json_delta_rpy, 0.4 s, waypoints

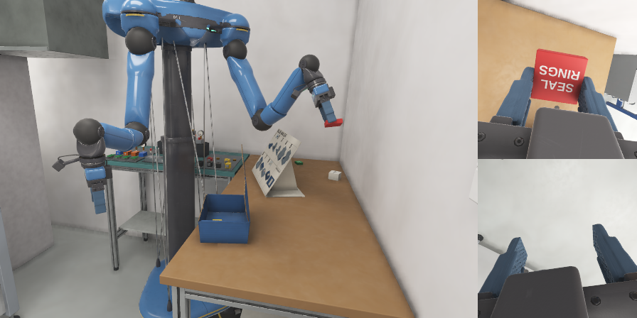R 407 -448 142, -4 3 -100, 100 0 -4, 80. L 617 301 391, 50 8 -86, 69 -64 33, 54. Base. Camera 1324 -518 507, -82 51 -25, 52 85 3

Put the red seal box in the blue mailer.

{"right": {"position": {"x": 0.1, "y": 0.5, "z": 0.3}, "rotation": {"roll": 0.0, "pitch": -0.1, "yaw": 0.0}}, "left": {"position": {"x": 8.1, "y": -153.4, "z": 14.2}, "rotation": {"roll": -7.6, "pitch": -2.1, "yaw": -3.2}, "grip": 0.53}, "base": {"forward": 0.1, "left": 0.0, "turn_left": 0.0}}
